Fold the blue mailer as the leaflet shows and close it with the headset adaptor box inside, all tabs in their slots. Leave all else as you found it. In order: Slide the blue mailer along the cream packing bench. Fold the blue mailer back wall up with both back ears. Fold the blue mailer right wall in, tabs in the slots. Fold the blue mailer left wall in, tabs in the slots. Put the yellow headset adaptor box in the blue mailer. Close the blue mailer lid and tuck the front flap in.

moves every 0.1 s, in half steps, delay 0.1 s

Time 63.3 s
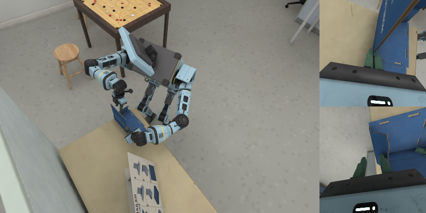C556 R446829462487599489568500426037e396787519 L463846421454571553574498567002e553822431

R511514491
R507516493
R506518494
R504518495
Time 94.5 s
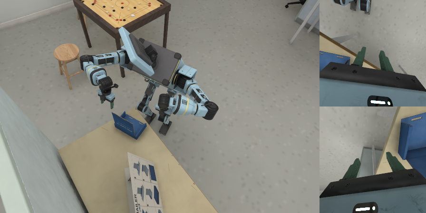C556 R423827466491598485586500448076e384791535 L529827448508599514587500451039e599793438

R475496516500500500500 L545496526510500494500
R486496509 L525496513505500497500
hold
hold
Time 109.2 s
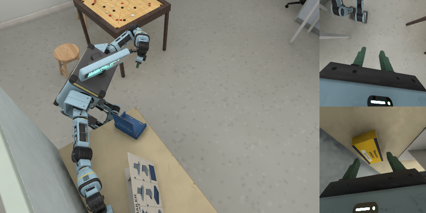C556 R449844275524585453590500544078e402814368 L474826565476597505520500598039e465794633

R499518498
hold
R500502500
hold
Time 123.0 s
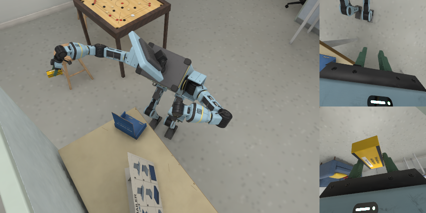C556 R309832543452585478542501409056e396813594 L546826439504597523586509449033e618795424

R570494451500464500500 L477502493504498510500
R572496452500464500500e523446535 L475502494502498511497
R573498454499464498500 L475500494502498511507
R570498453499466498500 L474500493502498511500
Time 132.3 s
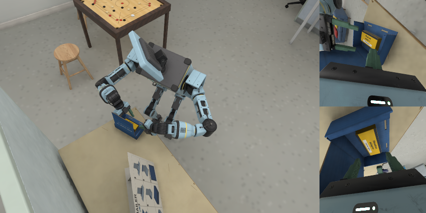C556 R466832438543585469558500581074e410829511 L485833427434564539556576467000e597812416

R492494505509510487497
R485490507512514481507
R484486508516518476500
R484486508516520473500
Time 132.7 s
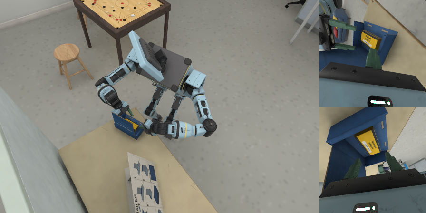C556 R464831439548582471563491577071e410829512 L485833427434564539556576467000e597812416

R484484508516520473496
R485484510516520473500 L500502500
R485484510516518473500
R484484508516518476500
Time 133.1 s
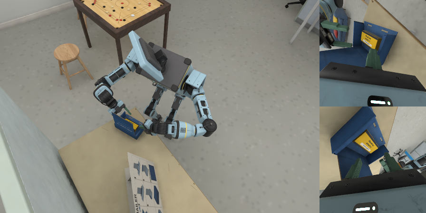C556 R461828441560575472570468565067e408832516 L485833427434564539556576467000e597812416

R484484508516520476496
R484484508516520473500
R484484508516518473500
R483482506516518473500
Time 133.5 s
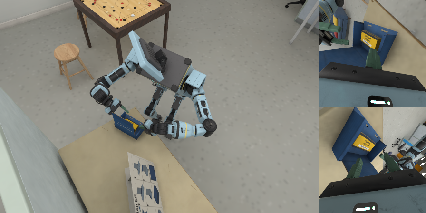C556 R457824443569566471570448549063e406834519 L485833427434564539556576467000e597812416

R483484506516520473496
R481484507517520475500 L501500502
R481482507516518476500
R482482505514518474500
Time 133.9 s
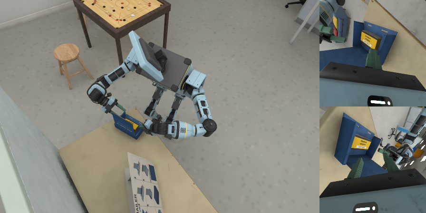C556 R453820444577555468564430532059e405837523 L486833427434564539556576467000e597812416

R482484505516520473497e490508525 L499502498
R480484506516520473507
R480482506514518474500
R480484506516518473500
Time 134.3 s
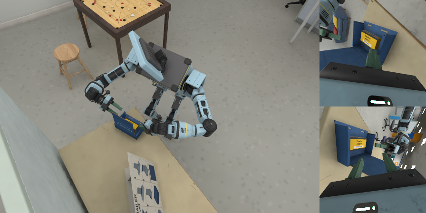C556 R449817446582544463552416514056e403838528 L485834427434564539556576467000e597812416

R479484504517520475496
R479484504517520475500
R480484506516518473500
R483484504517516475500 L502500499
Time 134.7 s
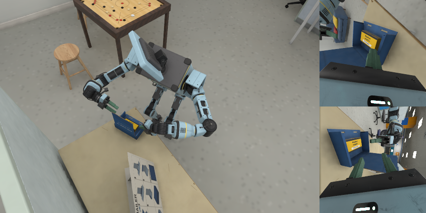C556 R444813447583533455536407497052e402841533 L485834427434564539556576467000e597812416

R486486500517514478500
R493490500510508486500
R497496499504504495503
hold
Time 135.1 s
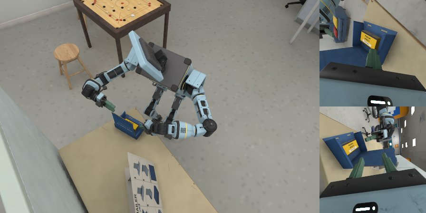C556 R442810447583525451520403483052e401842536 L486834427434564539556576467000e597812416

R500500500500500500495
hold
hold
R498496497511502491500
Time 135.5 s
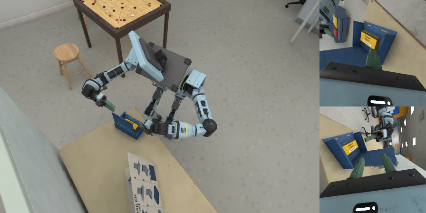C556 R441810447583525450519403483050e401842537 L486834427434564539556576467000e597812416

R497492492523504481500
R496490490528504477500
R495490492528504477496
R496488493528504477500
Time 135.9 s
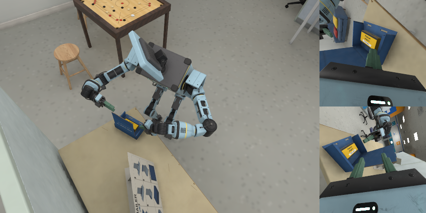C556 R441809446584523452508405470050e401841535 L486834427434564539556576467000e597812416

R495488492528506477500 L500502500
R495488492527506478500
R495490492527504478500
R496488490528504477500
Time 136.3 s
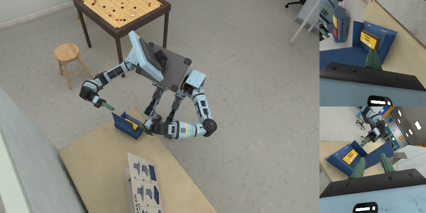C556 R440806444586518453491414450046e401839534 L486834427434564539556576467000e597813416

R495488492528504477497
R495488492528504477507e494488499
R495488492528506477500
R495488492527506478500 L501500502
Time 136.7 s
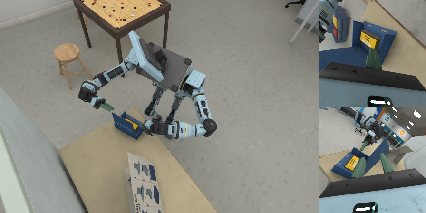C556 R439804442588514454476429434043e401837532 L486834427434564539556576467000e597813416

R495488492527506478500
R496490490528504477500
R495490489528504477496
R494490490528504477500 L500502500
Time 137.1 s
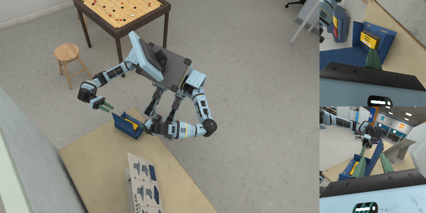C556 R438801440588509453463449422043e400836532 L486834427434564539556576467000e597813416

R494490490527506478500
R495490489527506478500
R496488490528504477500
R495488489528504477500
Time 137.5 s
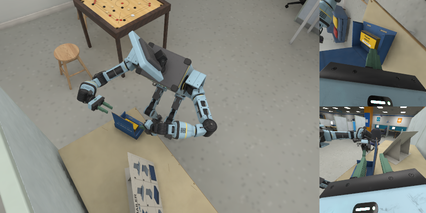C556 R437799438587504451454473416039e400835531 L486834427434564539556576467000e597813416

R495490489527504478497
R495492492523504483500
R497494495516504488500
hold
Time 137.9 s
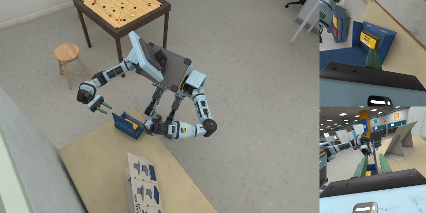C556 R436797436586501449449498414036e400833531 L486834427434564539556576467000e597813416

R500500500502500499500
hold
hold
hold
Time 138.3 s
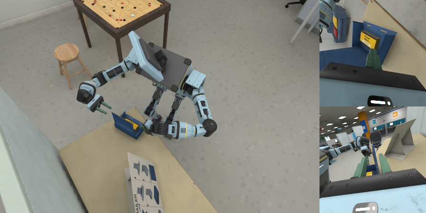C556 R435797436586500448448502414036e400833531 L486834427434564539556576467000e597813416

hold
L500504500
L502508499
L502510499
L502510499
L500510500
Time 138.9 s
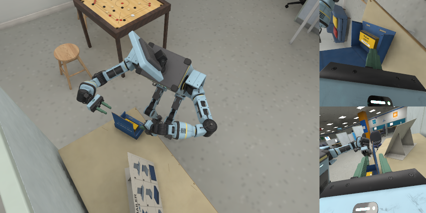C556 R435797436586500448448502414036e400833531 L486836427434564539556576467000e597814416

L500510500
L500510500
hold
hold
R507500493500500500496
